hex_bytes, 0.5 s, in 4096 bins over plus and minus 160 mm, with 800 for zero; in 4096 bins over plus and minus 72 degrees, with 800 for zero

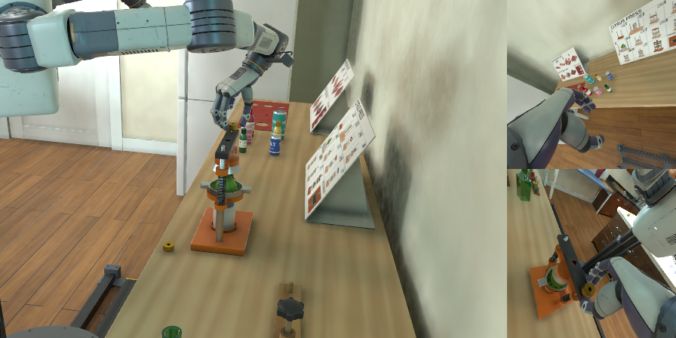R -26 360 1177, 0 100 0, -83 0 -55, 39, tips 15 20 124, 24 73 125, 6 74 125, -10 40 66, -22 39 60. L -293 253 1604, 0 100 1, -90 0 -43, 52, tips 15 -13 124, 24 -80 125, 7 -80 125, -10 -40 66, -21 -39 60. Base. Camera 636, 2 38 93, 100 -7 0

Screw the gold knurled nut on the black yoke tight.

7FE81080C7FF7FD828C0E7FF86580080078C80080D7A680080080080080080080080080080080080080073E800800800800800800800800800800800800800800800800800800
